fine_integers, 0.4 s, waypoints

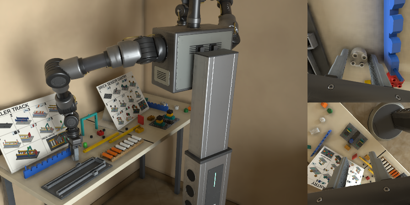R 370 -199 511, 0 0 -100, -98 22 0, 41. L 319 523 19, 0 0 -100, 100 0 0, 41. Base. Camera -1046 968 855, 77 -53 -36, -56 -83 2
37022,-19940,51069,-19655,24498,18,4120,31937,52284,1913,-22238,-22169,-15,4092,0,0,0

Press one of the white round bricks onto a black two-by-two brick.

36994,-19942,51077,-19655,24496,17,4120,31914,52105,2236,-22237,-22167,-17,0,2,0,1
